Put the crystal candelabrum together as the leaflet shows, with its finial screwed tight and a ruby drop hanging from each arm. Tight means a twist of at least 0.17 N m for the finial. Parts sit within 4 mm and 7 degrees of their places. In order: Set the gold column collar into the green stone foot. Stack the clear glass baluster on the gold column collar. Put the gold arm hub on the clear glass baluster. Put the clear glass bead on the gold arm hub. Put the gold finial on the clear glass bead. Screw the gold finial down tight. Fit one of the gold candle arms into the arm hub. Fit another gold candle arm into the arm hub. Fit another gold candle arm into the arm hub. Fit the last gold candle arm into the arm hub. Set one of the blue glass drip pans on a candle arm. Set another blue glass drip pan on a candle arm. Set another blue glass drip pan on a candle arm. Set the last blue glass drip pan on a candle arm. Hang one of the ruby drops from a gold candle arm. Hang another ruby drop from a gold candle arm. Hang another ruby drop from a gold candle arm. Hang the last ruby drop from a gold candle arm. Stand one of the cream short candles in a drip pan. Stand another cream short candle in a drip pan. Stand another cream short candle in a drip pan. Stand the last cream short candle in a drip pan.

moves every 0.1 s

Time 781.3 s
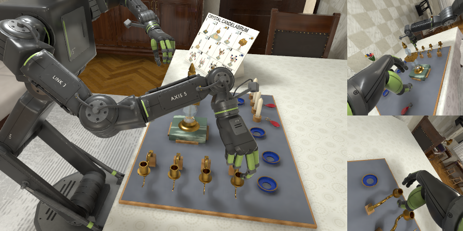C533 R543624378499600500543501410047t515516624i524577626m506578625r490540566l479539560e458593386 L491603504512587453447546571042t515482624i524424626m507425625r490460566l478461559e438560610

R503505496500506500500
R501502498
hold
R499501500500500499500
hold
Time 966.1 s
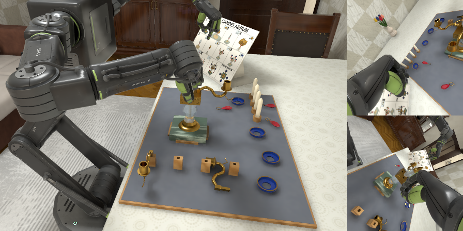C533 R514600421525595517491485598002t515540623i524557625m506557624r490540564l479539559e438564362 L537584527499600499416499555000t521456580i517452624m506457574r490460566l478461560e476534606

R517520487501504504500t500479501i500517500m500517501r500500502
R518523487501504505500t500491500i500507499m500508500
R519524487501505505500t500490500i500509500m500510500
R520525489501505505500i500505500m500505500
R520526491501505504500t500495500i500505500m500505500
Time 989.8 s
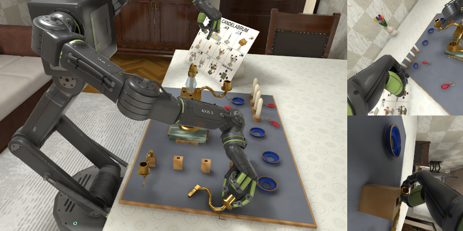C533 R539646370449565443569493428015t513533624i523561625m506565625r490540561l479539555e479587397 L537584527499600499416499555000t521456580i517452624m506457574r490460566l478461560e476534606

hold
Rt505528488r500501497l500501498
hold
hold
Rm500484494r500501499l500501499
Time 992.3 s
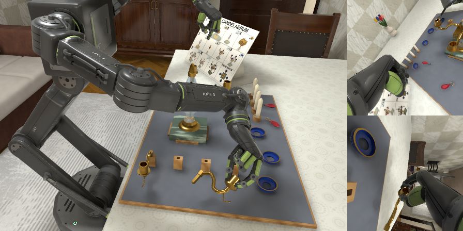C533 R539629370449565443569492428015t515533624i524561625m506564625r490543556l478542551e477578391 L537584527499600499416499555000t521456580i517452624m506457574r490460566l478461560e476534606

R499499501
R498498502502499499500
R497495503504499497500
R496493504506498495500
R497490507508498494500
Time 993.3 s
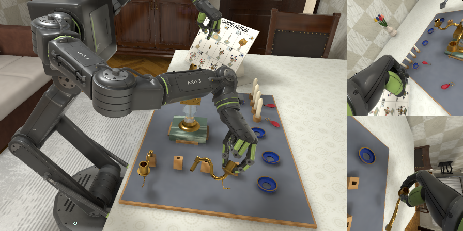C533 R538621377467584457574495433015t513533624i524560625m506565625r490543556l478542551e468573380 L537584527499600499416499555000t521456580i517452624m506457574r490460566l478461560e476534606

R495491510509498493500e488491488
R494492510509497494500
R494493512509497494500
R493494513509497494500
R493494514509497493500
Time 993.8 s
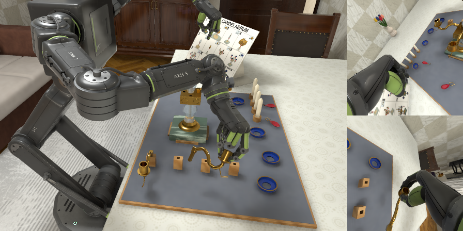C533 R535617383480593471577497436015t513533624i524560625m506565625r490543556l478542551e461571374 L537584527499600499416499555000t521456580i517452624m506457574r490460566l478461560e476534606

R492493515510497493500
R491494516509497494500
R491495516509497494500
R492495516509497493500
R492494515509498493500
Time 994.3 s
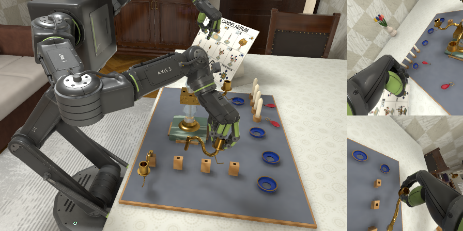C533 R532614393494599486580497440014t512533624i524560625m506565625r490543556l478542551e453572369 L537584527499600499416499555000t521456580i517452624m506457574r490460566l478461560e476534606

R492495516509498494500
R492495516509497494500
R493494516510497493500
R493494516510497493500
R493494516509497494500
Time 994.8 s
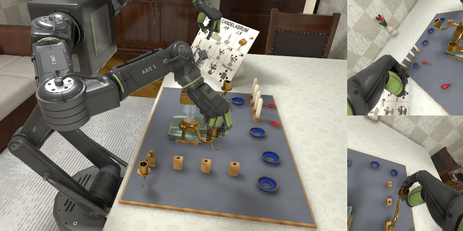C533 R529611402507600504583497444014t512533624i523560625m506565625r490543556l478542551e446572366 L537584527499600499416499555000t521456580i517452624m506457574r490460566l478461560e476534606

R492495515508497494500
R493496514508497494500
R494496511507498495500t505528488m499484493
R496497508505498496500
R497499505504499498500e496494498
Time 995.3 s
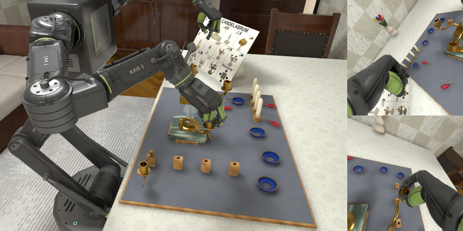C533 R527609408515598516585495447014t512533624i523559624m506565625r490543556l478542551e441572363 L537584527499600499416499555000t521456580i517452624m506457574r490460566l478461560e476534606

R498500503
hold
hold
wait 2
R501501501 B500501499
R502501502500499499500 B499501497
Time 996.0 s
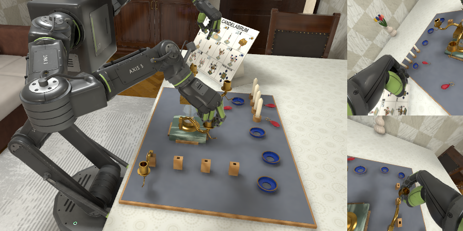C533 R527609409515597517585496447014t512533624i523559624m506565625r490543556l478542551e441571363 L537584527499600499416499555000t521456580i517452624m506457574r490460566l478461560e477534606

R503500502 B498502495
R504500503500499500500 B497502494
R506500504500498500500 B497503493
R508500504 B497503491
R510500504500498500500 B496504489
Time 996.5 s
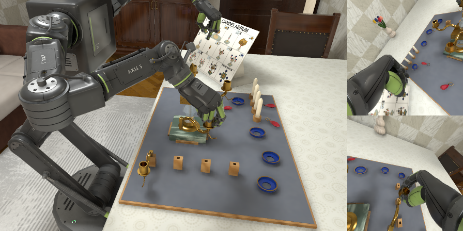C533 R527609409516597517585496447014t512533624i523559624m506565625r490543556l478542551e439572365 L537584525499600499418499557000t521456580i517452624m506457574r490460566l478461560e478534605

R511500506500497500500 B495504488
R511500506500497500500 B495505487
R511500506500497500500 B494505485
R513501507500497500500 B494506484
R515500508500497499500 B493506483
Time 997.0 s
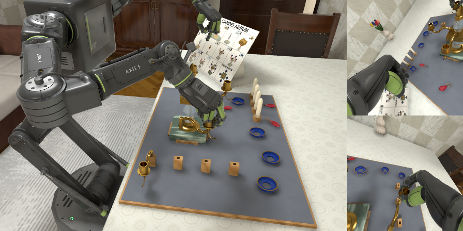C533 R527609409515597517585496448014t512533624i523559624m506565625r490543556l478542551e436573369 L536584522499600499421499561000t521456580i517452624m506457574r490460566l478461560e481534605

R516500508500496499500 B493507482
R517500508500496500500 B493507481
R517500508499496500500t506528488 B493507480
R519500509500496499500 B492507479
R519500509500496499500 B491508478
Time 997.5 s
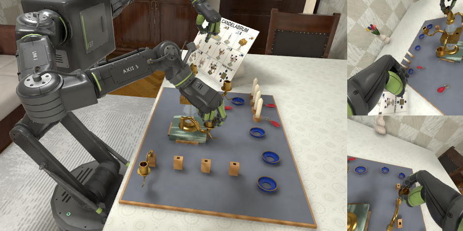C533 R527609409516597517585496448014t513533624i523560625m506565625r490543556l478542551e432574376 L534585517499600499426499567000t521456580i517452624m506457574r490460566l478461560e486534604

R519500510500496500500 B491509478
R520500511500495500500 B491509477
R521500511500495500500 B491508477
R521500510500495500500e520495510 B491508476
R521500509500495499500 B491509476
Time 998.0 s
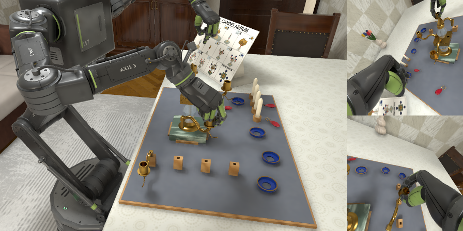C533 R527609410515597517585496448014t513533624i523560625m506565625r490543556l478542551e428574385 L532584512499600499432499573000t521456580i517452624m506457574r490460566l478461560e491534603

R521500510500495499500 B490509475
R521501511500495500500 B490509475
R521500511500495500500 B490509475
R522500511500495499500 B491510475
R522500511500495499500 B491509476
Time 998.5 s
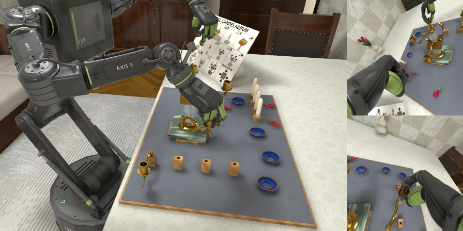C533 R527609410515597517586496449014t513533624i523560625m506565625r490543556l478542551e424574395 L529584507499600500439499579000t521456580i517452624m506457574r490460566l478461560e497534601

R521500510500496500500 B491509476
R521499510500496500500 B490509476
R520499510500495499500t504528488 B491509476
R519500510499495499500 B491508477
R519501509500496500500 B491508478
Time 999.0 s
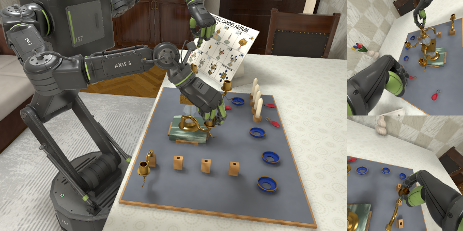C533 R528609410516597517586495449014t513533624i523560625m506565625r490543556l478542551e422574406 L526584502498600500446499584000t521456580i517452624m506457574r490460566l478461560e502534598

R518501509500496500500 B492508479
R517499508500496499500e518492512 B492508479
R517500508500496499500 B492507480
R516500508500497500500 B493507481
R514499508500497500500 B493506482
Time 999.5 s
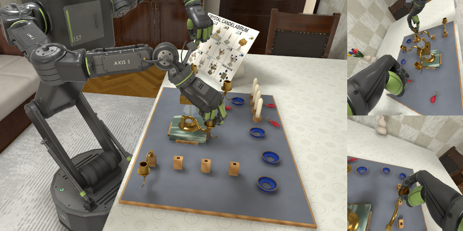C533 R528609411515597517585496448014t513533624i523560625m506565625r490543556l478542551e422572417 L522584498498600500453499588000t521456580i517452624m506457574r490460566l478461560e506535596

R514500506500497500500 B493506483
R512500506500497499500 B494506485
R511500506499497499500 B495505486
R511500506499497500500 B495504487
R509500504500498500500 B495504488
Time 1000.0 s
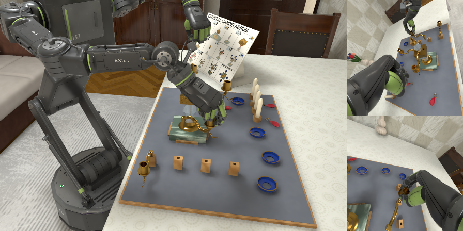C533 R528609410515597517586495449014t513533624i523560625m506565625r490543556l478542551e423571427 L520585495498600500458499591000t521456580i517452624m506457574r490460566l478461560e509535594

R507500504500498500500 B496504490
R506500504 B497503491
R505500504500499500500t503528488 B497503493
R503501502500499500500 B498502494
R502500502 B498502496
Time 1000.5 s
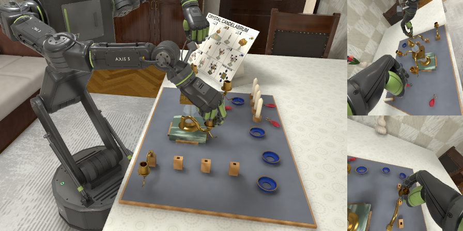C533 R528609411515597517585496448014t512533624i523559624m506565625r490543556l478542551e424570433 L518585494498600500461499592000t521456580i517452624m506457574r490460566l478461560e511535593

B499501498
hold
hold
hold
R497499500500501500500 L497501499499500499500
